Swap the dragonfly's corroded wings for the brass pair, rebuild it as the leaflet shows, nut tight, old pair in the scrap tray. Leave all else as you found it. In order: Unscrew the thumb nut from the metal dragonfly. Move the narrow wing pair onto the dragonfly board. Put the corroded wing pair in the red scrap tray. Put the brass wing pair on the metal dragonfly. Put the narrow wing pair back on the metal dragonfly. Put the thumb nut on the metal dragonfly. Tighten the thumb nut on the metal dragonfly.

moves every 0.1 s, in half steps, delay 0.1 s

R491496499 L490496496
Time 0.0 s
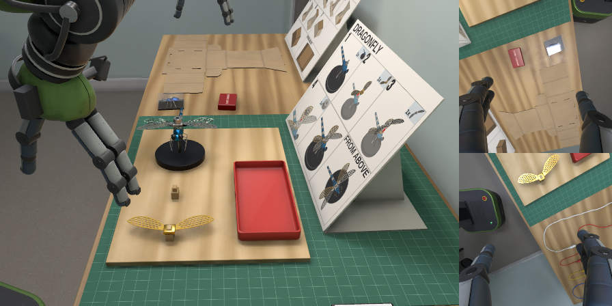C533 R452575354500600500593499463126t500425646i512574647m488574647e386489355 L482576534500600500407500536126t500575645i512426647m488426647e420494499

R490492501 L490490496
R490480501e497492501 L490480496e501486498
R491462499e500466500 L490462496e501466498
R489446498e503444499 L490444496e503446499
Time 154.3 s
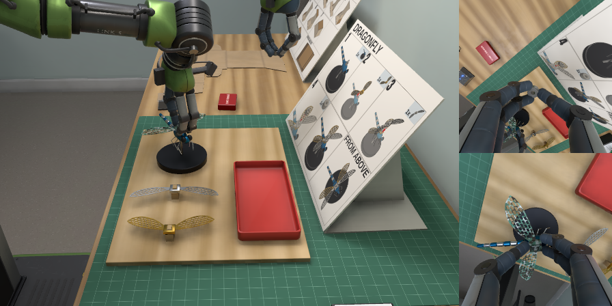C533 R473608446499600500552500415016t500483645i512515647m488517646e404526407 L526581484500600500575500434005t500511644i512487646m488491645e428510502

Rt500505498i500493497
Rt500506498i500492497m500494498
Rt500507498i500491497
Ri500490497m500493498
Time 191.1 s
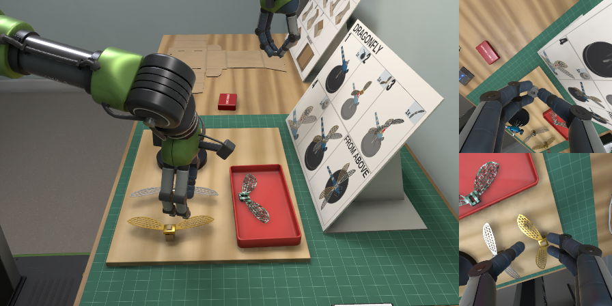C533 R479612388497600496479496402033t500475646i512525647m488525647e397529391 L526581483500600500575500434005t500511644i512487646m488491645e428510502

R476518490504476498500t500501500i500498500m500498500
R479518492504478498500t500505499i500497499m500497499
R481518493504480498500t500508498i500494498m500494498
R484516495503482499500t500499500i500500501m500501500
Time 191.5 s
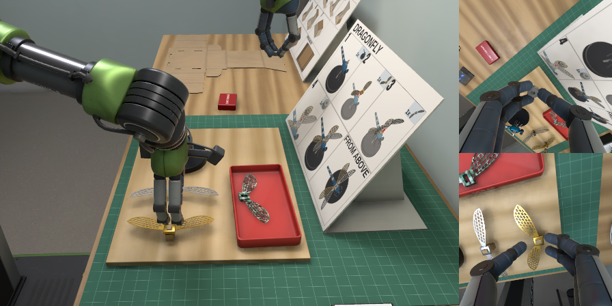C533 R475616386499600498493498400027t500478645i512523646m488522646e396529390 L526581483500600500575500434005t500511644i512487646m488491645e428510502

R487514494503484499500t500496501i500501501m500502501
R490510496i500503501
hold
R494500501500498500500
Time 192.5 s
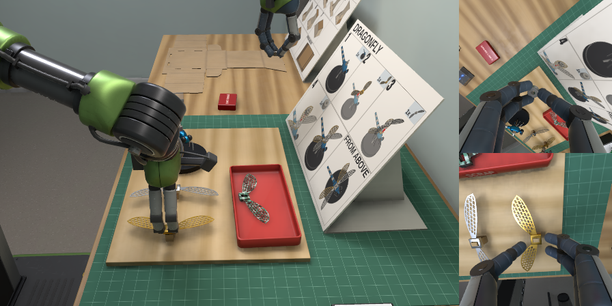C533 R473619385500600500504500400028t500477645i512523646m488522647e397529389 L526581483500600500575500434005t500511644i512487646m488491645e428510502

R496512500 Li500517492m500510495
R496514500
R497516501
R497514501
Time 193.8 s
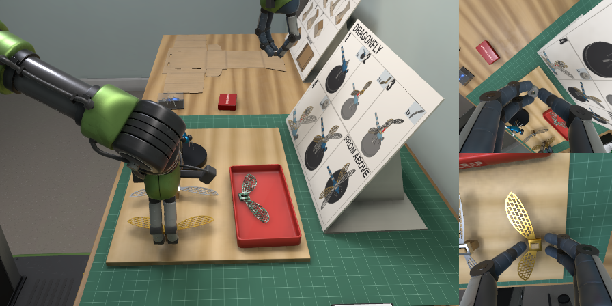C533 R472624385500600500504500400028t500477645i512523646m488522647e400528388 L526581483500600500575500434005t500511644i512487646m488492645e428510502

hold
hold
hold
Rt500503500i500496500m500496500
Rt500504500i500495500m500495500
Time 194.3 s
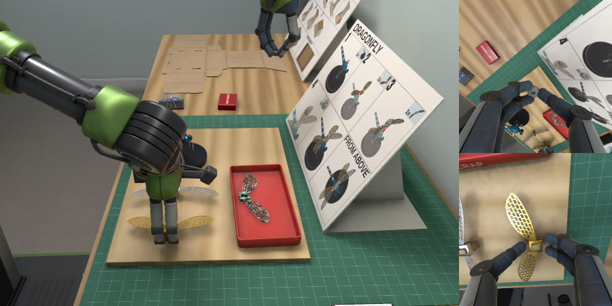C533 R473625385500600500504500400028t500477645i512523646m488522647e400527388 L526581483500600500575500434005t500511644i512487646m488492645e428510502

Rt500504500m500495500
Rt500504500i500495500m500495500
Rt500504500i500495500m500495500
Rt500504500i500498500m500495500
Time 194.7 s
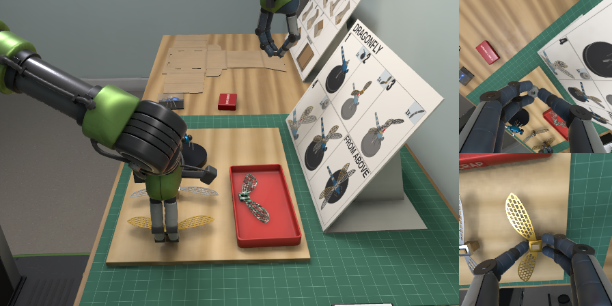C533 R473625385500600500504500400018t500482645i512518647m488517647e400527388 L526581483500600500575500434005t500511644i512487646m488492645e428510502

Rt500501499m500498499
Rt500506498i500495498m500495498
Rt500510495i500491496m500491496 Lt500484492m500508496
Rt500512495i500490496m500490496
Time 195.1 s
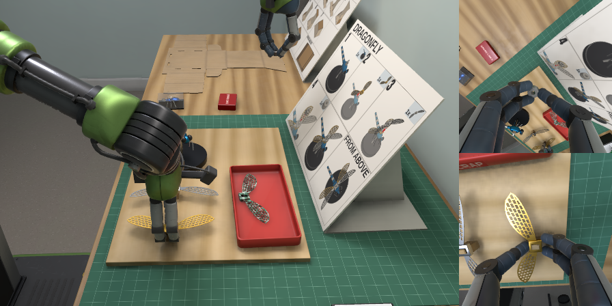C533 R473625385500600500504500400016t500483645i512517647m488516647e400527388 L526581483500600500575500434005t500511644i512487646m488492645e428510502

Ri500490496m500490496
hold
hold
R497496501i500490497
R497494501
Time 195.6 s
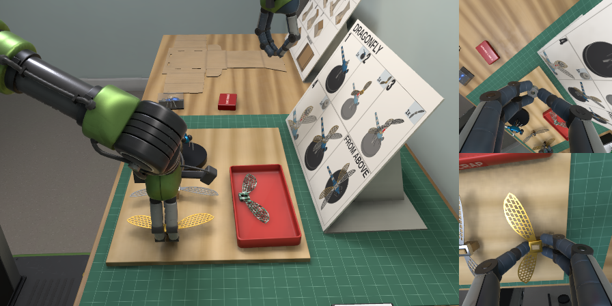C533 R473625385500600500504500400014t500484644i512516646m488515646e400527388 L526581483500600500575500434005t500511644i512487646m488491645e428510502

R497488501
R497484501
R497480501
R499480502
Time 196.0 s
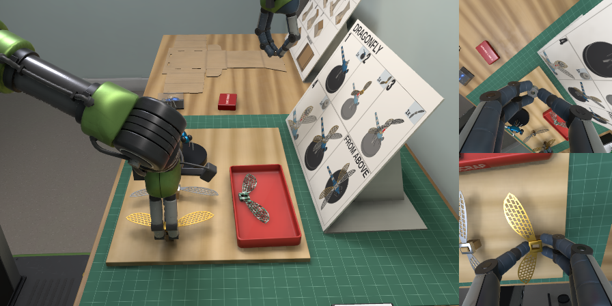C533 R473623385500600500504500400014t500484644i512516646m488515646e399528388 L526581483500600500575500434005t500511644i512487646m488491645e428510502

R499480502
R499480502
R497482501
R498486499
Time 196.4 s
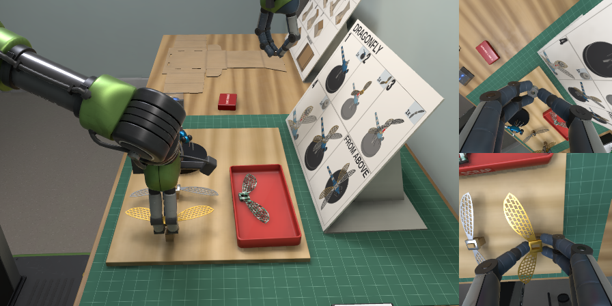C533 R473620385500600500504500400014t500484644i512516646m488515646e398528389 L526581483500600500575500434005t500511644i512487646m488491645e428510502

R497492501
hold
hold
R499494502
R498488503500498500500
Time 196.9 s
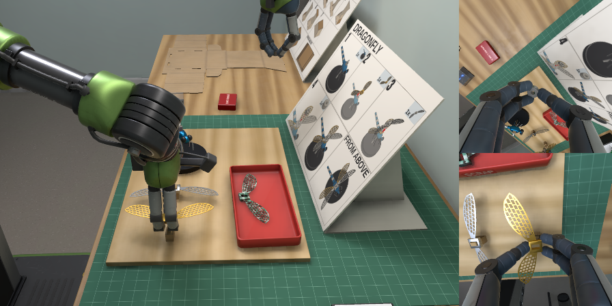C533 R473619385500600500504500400014t500484644i512516646m488515646e397529389 L526581483500600500575500434005t500511644i512487646m488491645e428510502

R499480506
R498476511498496499500
R499470513498496499500
R497468517498494499500
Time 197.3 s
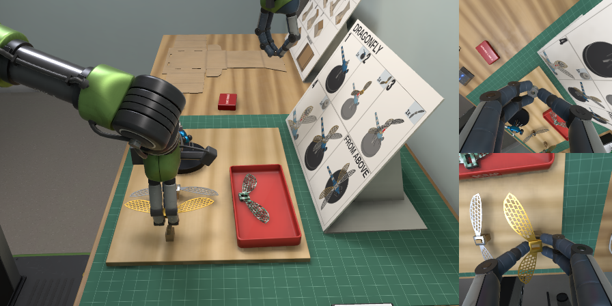C533 R473616386500600500505500400014t500484644i512516646m488515646e396529389 L526581483500600500575500434005t500511644i512487646m488491645e428510502

R497464520500494500500
R496462526500492500500
R498462529500492500500
R498464534498490499500
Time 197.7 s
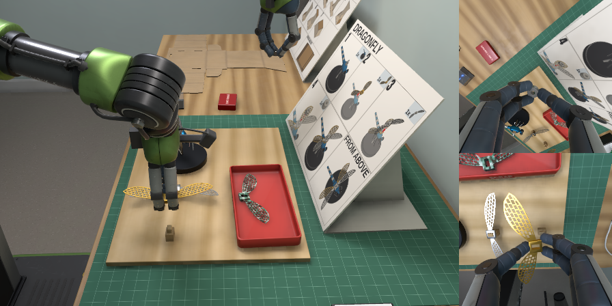C533 R473610389500600499509499400014t500484644i512516646m488515646e393530391 L526581483500600500575500434005t500511644i512487646m488491645e428510502

R500466542498488499500
R497468550497486501500
R498468560497484501500
R498470567497482501500
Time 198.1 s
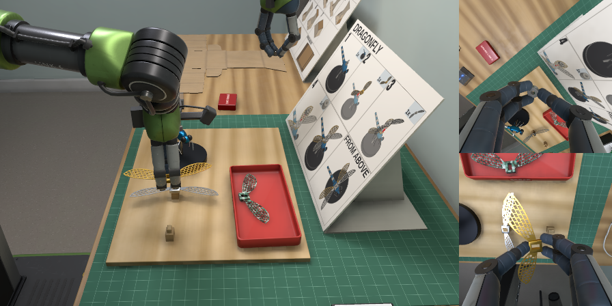C533 R473605397501600498516498401014t500484644i512516646m488515646e392530393 L526581483500600500575500434005t500511644i512487646m488491645e428510502

R496472575498482499500t500510497i500490496m500489496
R495474580500482500500
R495476584500482500500
R497478585498482499500
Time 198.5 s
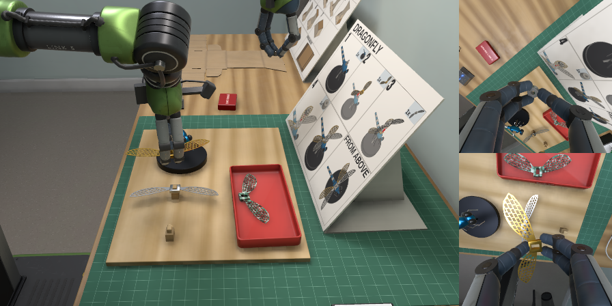C533 R472600409501600497526497404015t500483645i512515646m488515646e391530396 L526581483500600500575500434005t500511644i512487646m488491645e428510502

R498484583498482499500
R498490579498482499500
R494494574500484500500
R492496570500486500500t500509497i500492497m500492497
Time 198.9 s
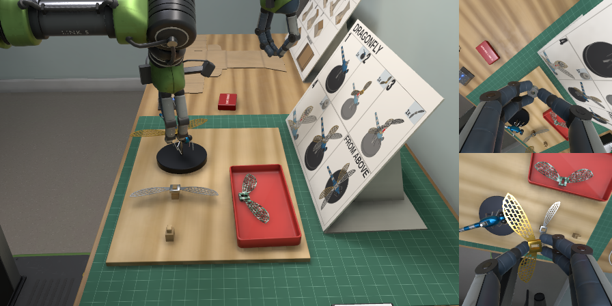C533 R472598423502600495537495407015t500483645i512515646m488515646e392530399 L526581483500600500575500434005t500511644i512487646m488491645e428510502

R490496565500488500500t500507498i500494498m500493498
R493498561498488499500
R491500556498488499500
R491502553500490500500
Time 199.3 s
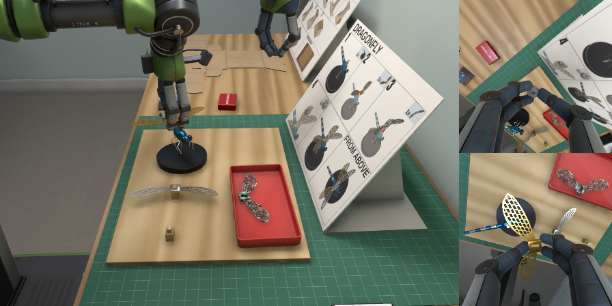C533 R471597434502600494543494410015t500483645i512515646m488515646e394530401 L526581484500600500575500434005t500511644i512487646m488491645e428510502

R489502548500490500500
R491502544501492498500
R491502537501492498500
R493502531501494498500
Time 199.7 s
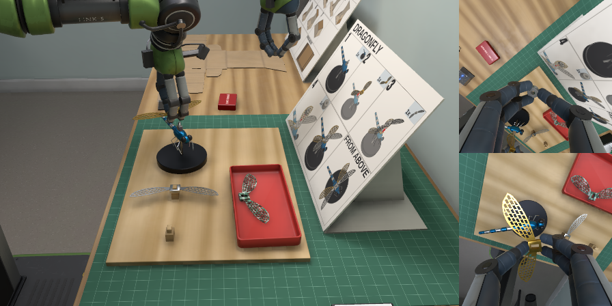C533 R470598442503600494548494413015t500483645i512515646m488515647e395529404 L526581484500600500575500434005t500511644i512487646m488491645e428510502

R494502525500494500500
R495502520
R497500512
hold
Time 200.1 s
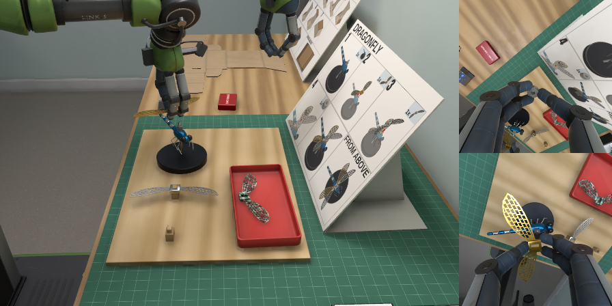C533 R469599446503600494551493414015t500483645i512515646m488515647e396529405 L526581484500600500575500434005t500511644i512487646m488491645e428510502

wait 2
R498500499
R501502498
R507504497501500503500
R509506496502500504500
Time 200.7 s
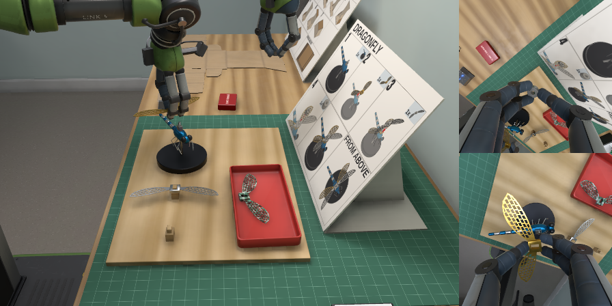C533 R470599446503600494551494414015t500483645i512515646m488515647e396529406 L526581484500600500575500434005t500511644i512487646m488491645e428510502

R511510497502500504500
R509512496502500504500
R509514496502502504500
R505514496
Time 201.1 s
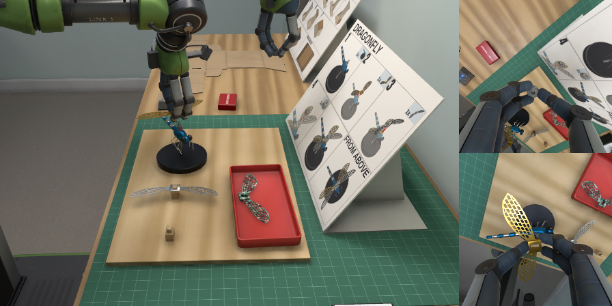C533 R471601446501600495551496414015t500483645i512515646m488515647e399528406 L526581484500600500575500434005t500511644i512487646m488491645e428510502

R504512498
R501510498500500500500
R498510499
R497508501
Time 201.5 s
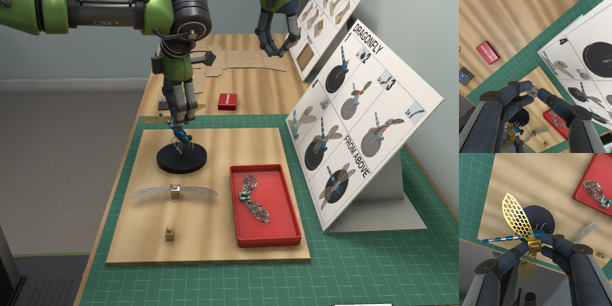C533 R473603446500600496550497414015t500483645i512515646m488515647e401527406 L526581484500600500575500434005t500511644i512487646m488491645e428510502

R497504501
hold
hold
R498500499
R498502499
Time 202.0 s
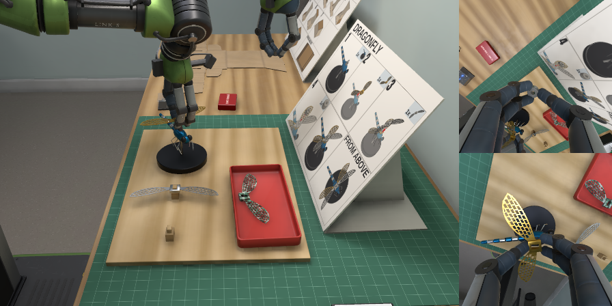C533 R473604446499600496551497414015t500483645i512515646m488515647e402527407 L526581484500600500575500434005t500511644i512487646m488491645e428510502

R498504499
R498504499
R498506499
R498506499
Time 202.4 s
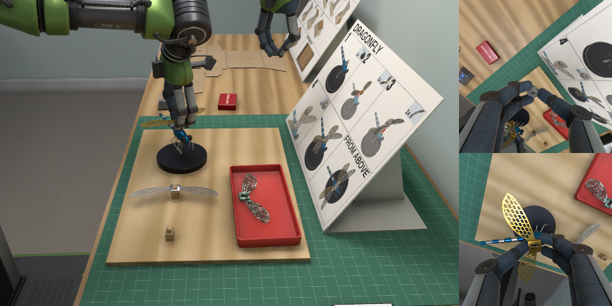C533 R473605446499600496551497414015t500483645i512515646m488515647e402527407 L526581484500600500575500434005t500511644i512487646m488491645e428510502

R497506498t500508497i500495499
hold
hold
R498500499
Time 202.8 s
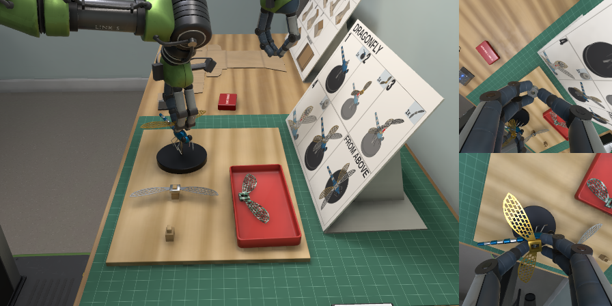C533 R473606445500600496551497414015t500483645i512516647m488515647e402527407 L526581484500600500575500434005t500511644i512487646m488491645e428510502

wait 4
R497500501
R497502501
R497504501
R498504499
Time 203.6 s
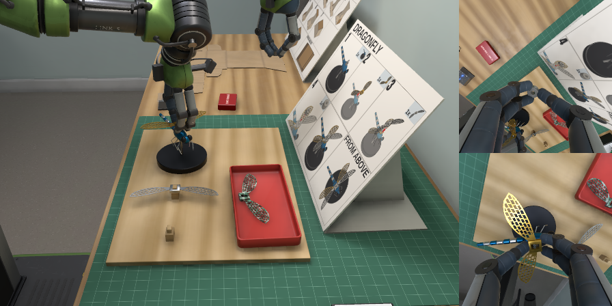C533 R473607445499600496551497414015t500483645i512516647m488515647e402527407 L526581484500600500575500434005t500511644i512487646m488491645e428510502

R498506499 Li500518491m500508497
R498506499
R498506499
Rt500508497i500493498m500492497
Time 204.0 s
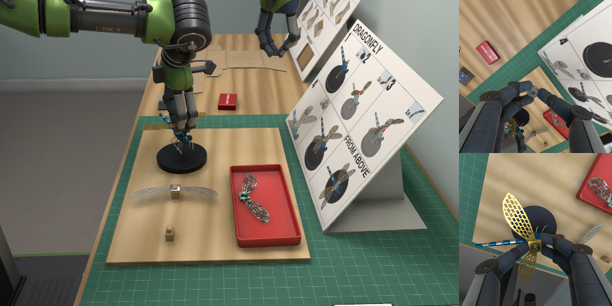C533 R473608446499600496551497414015t500483645i512516647m488515647e403526407 L526581484500600500575500434005t500511644i512487645m488491645e428510502

R498506499t500510496i500492497m500491496
Rt500511496m500490496
Ri500491497
hold
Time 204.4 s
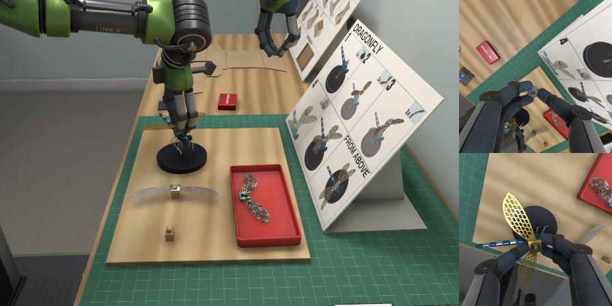C533 R472608446499600496551497414015t500483644i512516647m488515646e403526407 L526581484500600500575500434005t500511644i512487645m488491645e428510502

hold
R498502499
R498500499
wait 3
Rt500506498i500495498m500495498
R498498499t500500499i500499500m500499500
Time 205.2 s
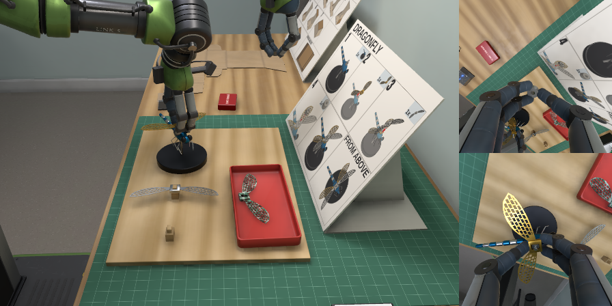C533 R473608446499600496551497414015t500483644i512515647m488515646e403526407 L526581484500600500575500434005t500511644i512487645m488491645e428510502

Rt500498500i500502500m500502500
Rt500497500i500503500m500503500
Rt500497500i500504500m500504500
Rt500497500i500504500m500504500
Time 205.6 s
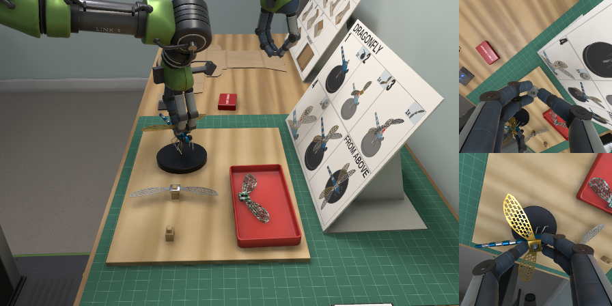C533 R473608446499600496551497414020t500480644i512518647m488517647e403526407 L526581484500600500575500434005t500511644i512487645m488491645e428510502

R497498498i500504500m500504500
Rt500498501m500503500
hold
Ri500501500
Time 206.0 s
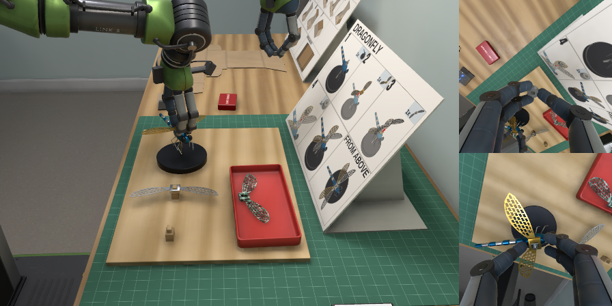C533 R472608445499600496551497414027t500477645i512522647m488522647e403526407 L526581484500600500575500434005t500511644i512487645m488491645e428510502

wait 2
R497494501
R497488501
R497482501
R498480499
R497480498500502500500
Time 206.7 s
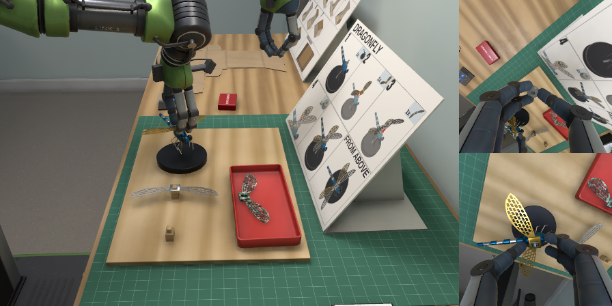C533 R473606445500600496551497414028t500477645i512522647m488522647e402527407 L526581484500600500575500434005t500511644i512487645m488491645e428510502

R498482496500504500500
R497482489500508500500
R497482482500510500500
R498482473500512500500
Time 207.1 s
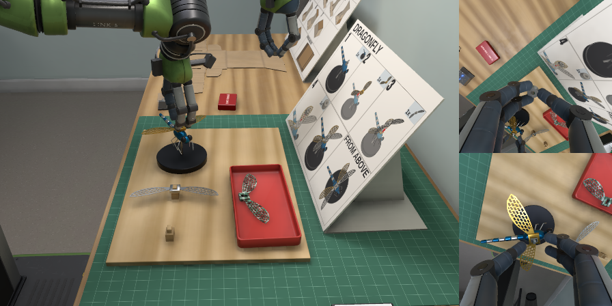C533 R472603445499600496549497413028t500477645i512522647m488522647e401527406 L526581484500600500575500434005t500511644i512487645m488491645e428510502

R498484468500512500500
R499490464502514501500
R498496461503516499500
R499502457501520498500
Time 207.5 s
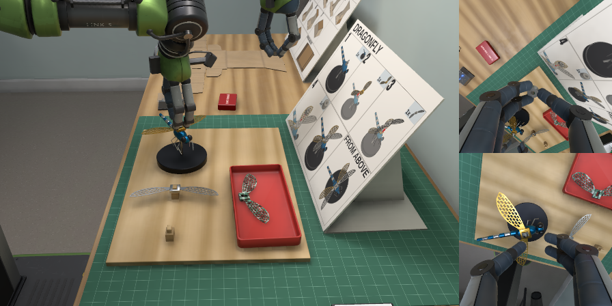C533 R472601440499600496543497410028t500477645i512522647m488522647e398528404 L526581484500600500575500434005t500511644i512487645m488491645e428510502

R498506454501520498500
R496512453501520498500
R497514451501520498500
R497516451501520498500
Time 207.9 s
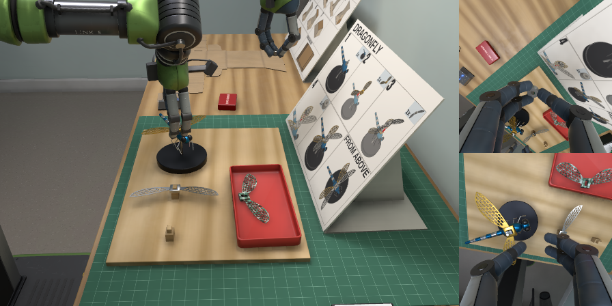C533 R472602433499600498532498405028t500477645i512522647m488522647e395529401 L526581484500600500575500434005t500511644i512487645m488491645e428510502

R497516451500520500500
R497518456501520498500
R496520460501520498500
R494524464501518498500
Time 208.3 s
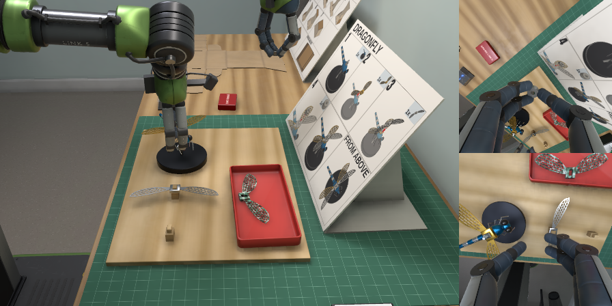C533 R472605425499600499521499402028t500477645i512522647m488522647e392530399 L526581483500600500575500434005t500511644i512487645m488491645e428510502

R497524467500516500500
R497526467500512500500
R499526471500510500500
R498528473501510498500
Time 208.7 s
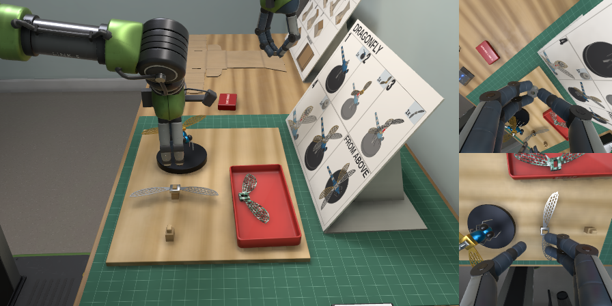C533 R472609419499600499511499401028t500477645i512522647m488522647e391530397 L526581483500600500575500434005t500511644i512487645m488491645e428510502

R498526477501510498500
R496524483
R497522489498506499500
R499520494
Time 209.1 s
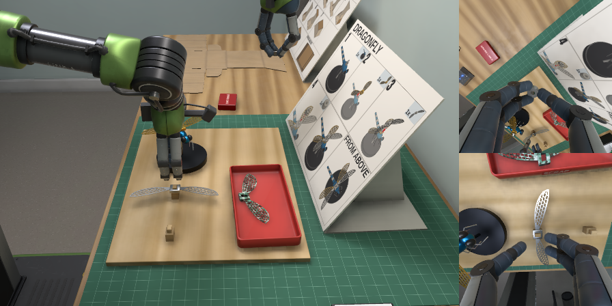C533 R472614415500600500506500400028t500477645i512522647m488522647e391530397 L526581483500600500575500434005t500511644i512487645m488491645e428510502

R498518496
R498516499
R498512499
R498508499
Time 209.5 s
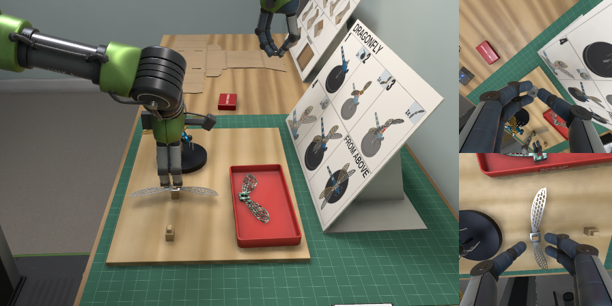C533 R472617414500600499504499400028t500477645i512522647m488522647e392530396 L526581483500600500575500434005t500511644i512487645m488491645e428510502

hold
hold
hold
R499502502
R499506502
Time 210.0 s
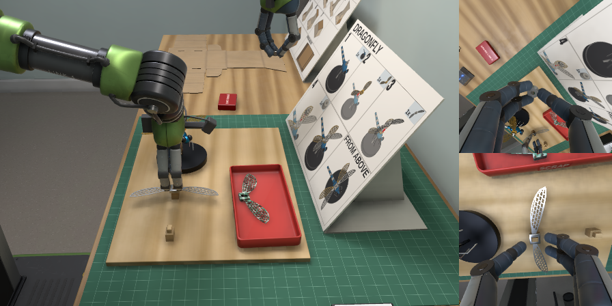C533 R472619413500600499504499400028t500477645i512522647m488522647e392530396 L526581483500600500575500434005t500511644i512487645m488491645e428510502

R501510503500502500500
R499512502
R499514502
R497516501
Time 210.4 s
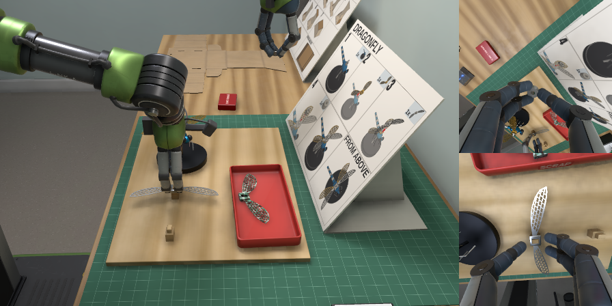C533 R472620414500600499503499400028t500477645i512522647m488522647e393530396 L526581483500600500575500434005t500511644i512487645m488491645e428510502

R497516501
R497516501
R497514501
R499512502500502500500
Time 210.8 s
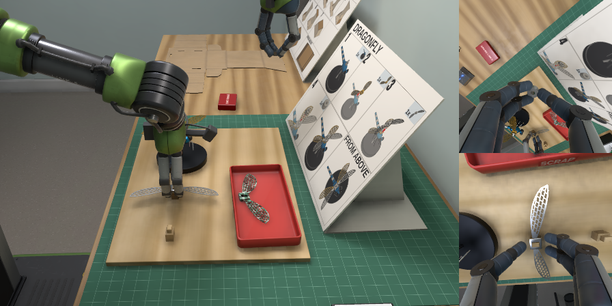C533 R472623414500600499503499400028t500477645i512522647m488522647e395529396 L526581483500600500575500434005t500511644i512487645m488491645e428510502

hold
hold
hold
Rt500504500i500495500m500496500
Rt500505500m500495500
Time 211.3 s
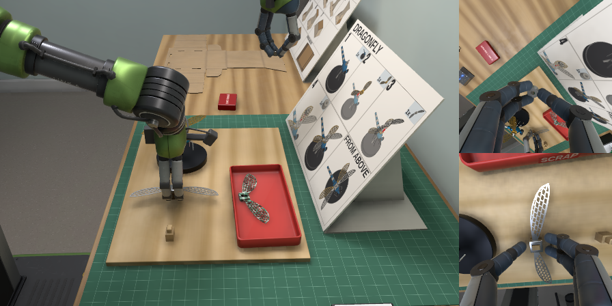C533 R472625414500600499502499400028t500477645i512522647m488522647e396529396 L526581483500600500575500434005t500511644i512487645m488491645e428510502

Ri500495500m500495500
Rt500505500i500495500m500495500
Rt500505500i500494500m500498500
Rt500505500i500500499m500500499
